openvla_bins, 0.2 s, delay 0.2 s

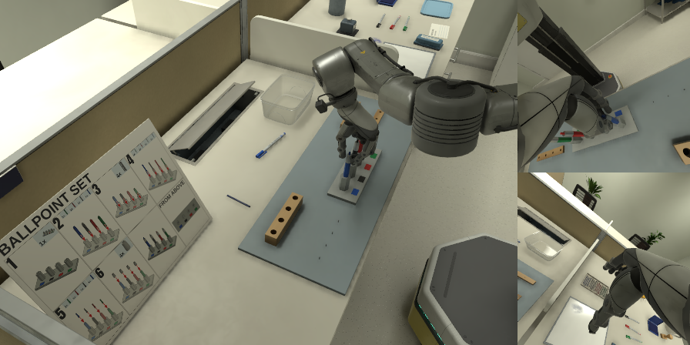R 475 -623 1310, 0 73 69, -89 -32 33, 104, tips 9 -10 133, 25 112 135, 7 113 135, -11 113 131. L 227 -42 1105, -16 69 71, -94 -33 11, 13, tips 16 -34 135, 27 -63 135, 7 -64 136, -12 -47 60. Base. Camera 865, 1 -73 -69

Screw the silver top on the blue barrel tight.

128 128 128 128 128 128 255 128 128 128 128 128 128 128 128 128 128 128 128 128 128 128 128 66 70 52 128 127 128 128 128 128 128 128 128 129 129 132 128 128 128
